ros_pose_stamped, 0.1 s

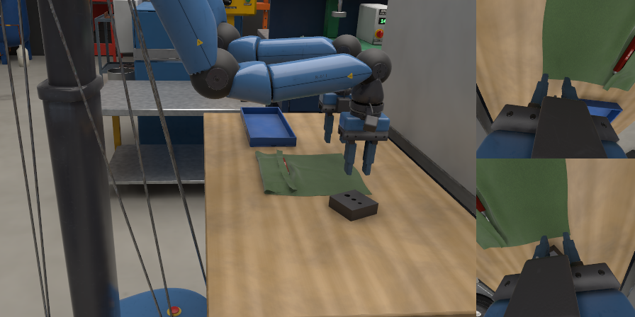R 542 -153 56, -1 0 -100, 100 3 -1, 30. L 533 43 57, -1 0 -100, -100 -4 1, 30. Base. Camera 256 -1081 460, 2 92 -38, 100 -1 2
right_pose: {position: {x: 0.5415, y: -0.1527, z: 0.0564}, orientation: {x: -0.696, y: -0.718, z: 0.002, w: 0.004}}
right_gripper: {position: 0.0298}
left_pose: {position: {x: 0.5332, y: 0.0435, z: 0.0570}, orientation: {x: 0.722, y: -0.692, z: -0.002, w: 0.002}}
left_gripper: {position: 0.0298}
base: {forward: 0.0000, left: 0.0000, turn_left: 0.000}

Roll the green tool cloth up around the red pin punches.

right_pose: {position: {x: 0.5670, y: -0.1528, z: 0.0570}, orientation: {x: -0.696, y: -0.718, z: -0.001, w: 0.002}}
left_pose: {position: {x: 0.5597, y: 0.0435, z: 0.0577}, orientation: {x: 0.722, y: -0.692, z: 0.001, w: 0.000}}
base: {forward: -0.0002, left: 0.0001, turn_left: 0.000}
